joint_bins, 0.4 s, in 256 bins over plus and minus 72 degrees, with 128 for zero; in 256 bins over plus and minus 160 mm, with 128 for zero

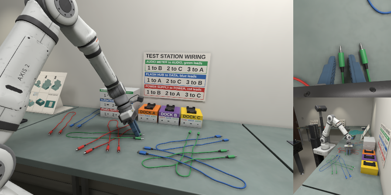R joints 3 24 115 -43 39 102, 559 -117 16, 14 -43 -89, -94 -33 1, 24. Torso joints 400. Base. Camera -42 -416 324, 90 39 -20, 40 -92 4

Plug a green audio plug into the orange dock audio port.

128 128 128 128 128 128 0 128 128 128 128
